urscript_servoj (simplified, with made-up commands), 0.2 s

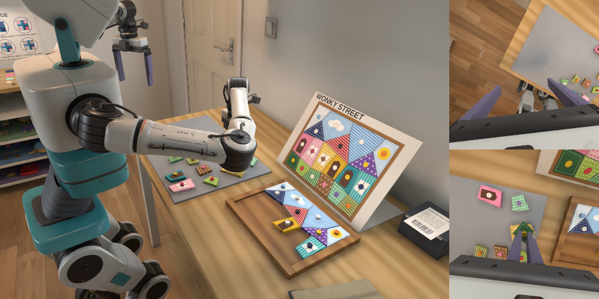R joints 74 36 -70 95 -103 101 60, 489 -180 857, 0 0 -100, -9 -100 0, 13. L joints 116 66 -84 122 -64 109 -89, 332 280 1045, 0 0 -100, 50 -87 0, 128. Torso joints 306. Base. Camera -94 -908 1451, 50 69 -52, 81 -59 0
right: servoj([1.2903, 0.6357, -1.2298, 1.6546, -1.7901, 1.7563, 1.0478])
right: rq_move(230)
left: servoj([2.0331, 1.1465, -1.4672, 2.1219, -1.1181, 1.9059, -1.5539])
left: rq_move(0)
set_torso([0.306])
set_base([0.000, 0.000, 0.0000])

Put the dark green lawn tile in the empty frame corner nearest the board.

right: servoj([1.2652, 0.7939, -1.2108, 1.7808, -1.7506, 1.7564, 0.8989])
right: rq_move(255)
set_base([0.000, 0.000, 0.0002])
